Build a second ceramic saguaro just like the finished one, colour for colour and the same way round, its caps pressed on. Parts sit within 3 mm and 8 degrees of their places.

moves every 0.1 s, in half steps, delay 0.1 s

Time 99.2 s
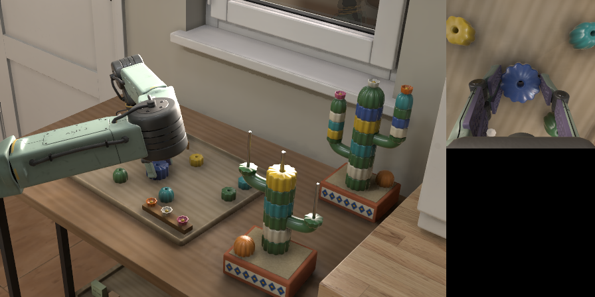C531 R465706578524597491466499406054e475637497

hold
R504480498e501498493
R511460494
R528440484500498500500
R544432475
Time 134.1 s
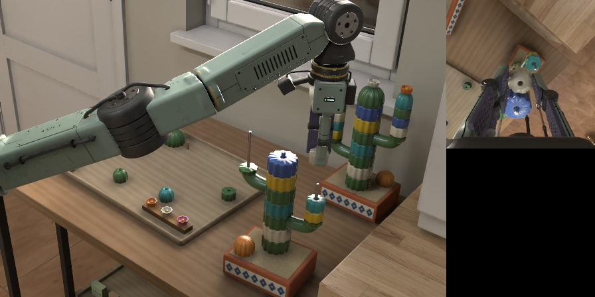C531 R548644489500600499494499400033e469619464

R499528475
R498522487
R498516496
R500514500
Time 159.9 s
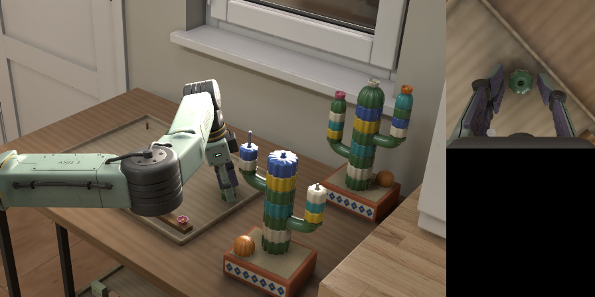C531 R510707554526597502507500400049e476644465

hold
hold
hold
hold
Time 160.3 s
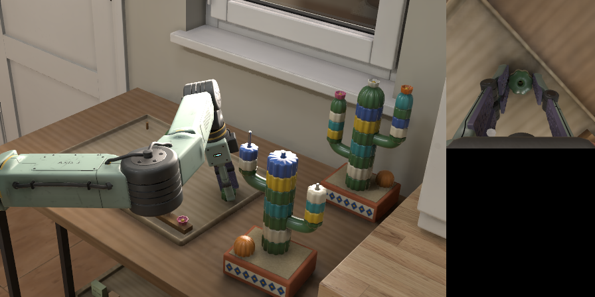C531 R510707554526597502507500400034e476644465

R500478497
R500452494
R501422487500502500500
R503406479500504500500e489460485
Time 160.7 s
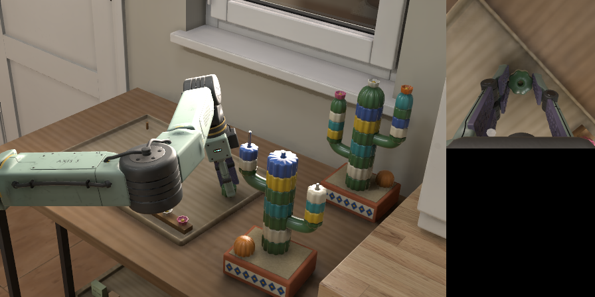C531 R509700553526597502507500400034e474639463

R505398467500506500500
R506398457
R507400450499504501500
R510404444499506501500
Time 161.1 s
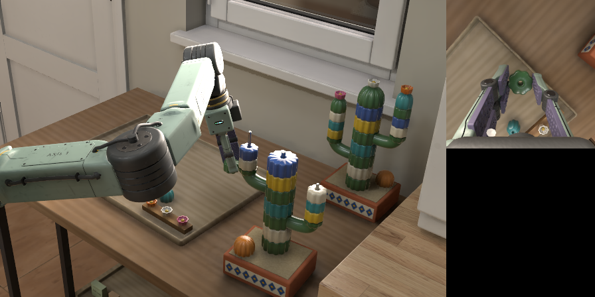C531 R511678545526596501504500400034e471629457

R510408439500506500500
R509410436500504500500
R511410431499504501500
R512412430497506500500
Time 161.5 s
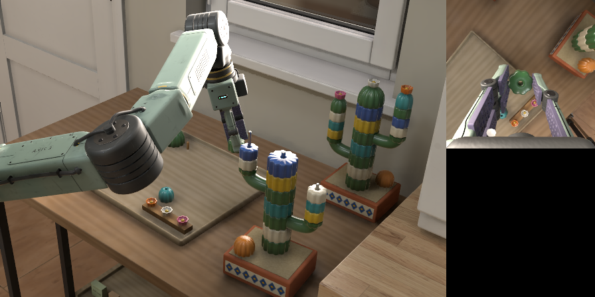C531 R512660534526596501500501400034e466623451

R512414427499506499500
R510414429499506499500e479482476
R512416430e489496485
R511420431499504501500e495500490
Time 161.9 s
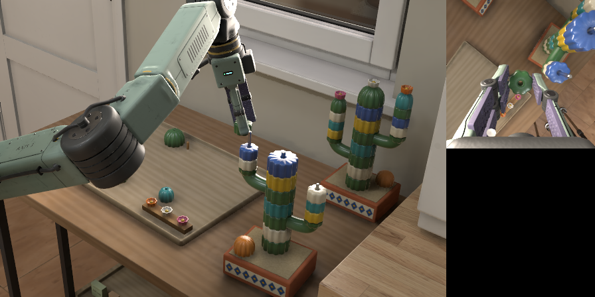C531 R515639517527596499496500400034e460617444

R510432441499506501500e497502494
R506450457e499496501
R504474477499502499500e499496501
hold
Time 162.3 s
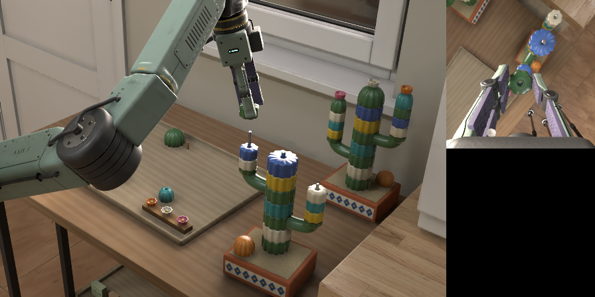C531 R517626506526597499494500400034e459616443

R501500499
hold
R500502500
R501516501e495498493
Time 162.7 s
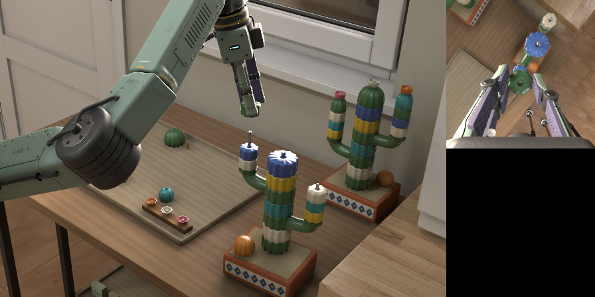C531 R517625505526596498494500400034e459616443

R501532501e494504486
R501536501e492504482
R501532499e495504485
R500524500
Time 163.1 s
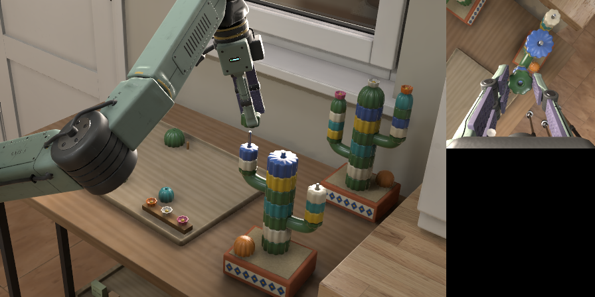C531 R517632505526596498493500400034e458617440

R500518500
R500514500
R500512500
R500508500
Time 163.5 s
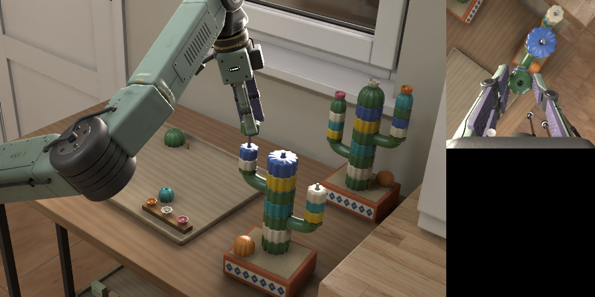C531 R517636505526596498493500400034e458619439

hold
hold
hold
R500514500
R499530499
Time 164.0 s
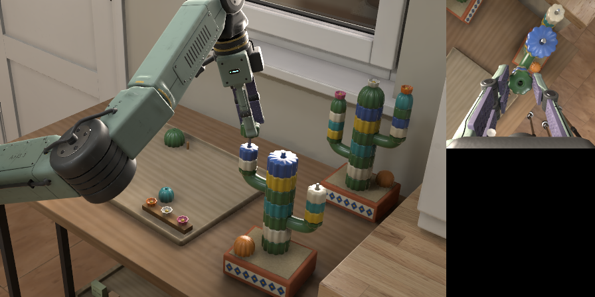C531 R517636505526596498494500400034e458619438

R499534499
R499526499500500500515
R499514499
hold
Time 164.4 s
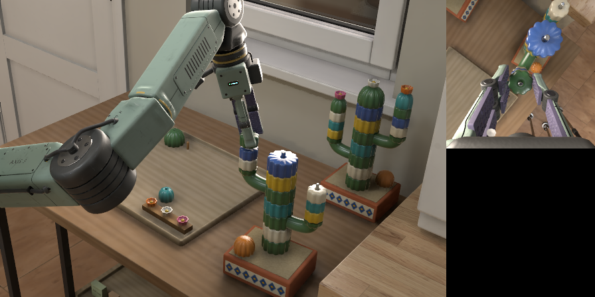C531 R517643505527596498493500400038e458622436

R500500500
hold
hold
R483488507
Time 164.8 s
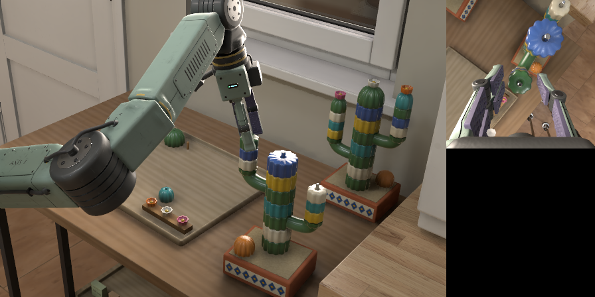C531 R517643505526596498494500400049e458622436

R467476516500500500520
R454478534500498500500
R447488552500496500500
R444504574499494501500
